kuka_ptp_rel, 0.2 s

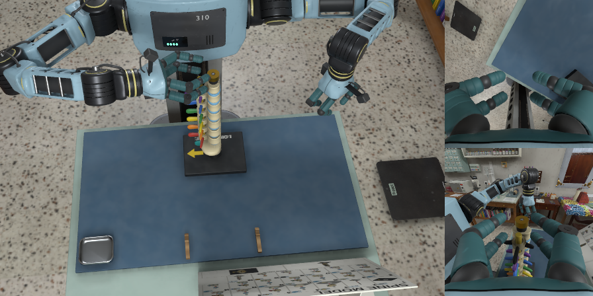R joints 89 51 -67 112 -24 49 -143, 377 17 359, -21 97 -15, 98 21 1, 38, tips 19 -27 131, 19 27 131, -19 28 131, -19 -28 131. L joints 144 84 -121 122 -73 107 -16, 356 347 180, 0 0 -100, 57 -82 0, 35, tips 18 25 110, 19 -25 110, -19 -25 109, -19 25 109. Torso joints 613. Base. Camera 1106 1 1219, -53 5 -85, 8 100 1

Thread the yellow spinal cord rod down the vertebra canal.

R: PTP_REL {A1 0.00, A2 0.07, A3 0.05, A4 -0.04, A5 0.05, A6 0.11, A7 -0.02}
R: GRIP(39.4)
L: GRIP(35.1)
